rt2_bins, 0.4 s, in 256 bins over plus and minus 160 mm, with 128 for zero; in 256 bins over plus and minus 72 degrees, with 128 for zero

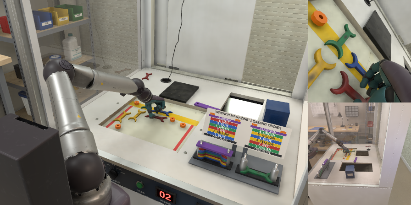R 666 85 -9, 3 -26 -96, 100 -1 3, 11, tips 18 28 107, 17 66 107, 6 43 74, -10 40 66, -21 39 59. Base. Camera -337 -417 693, 78 40 -49, 46 -89 1

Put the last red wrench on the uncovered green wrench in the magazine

0 128 129 121 128 128 128 225 128 128 128 128 128 128 128 128 128 128 128 128 128 128 128 128 128 128
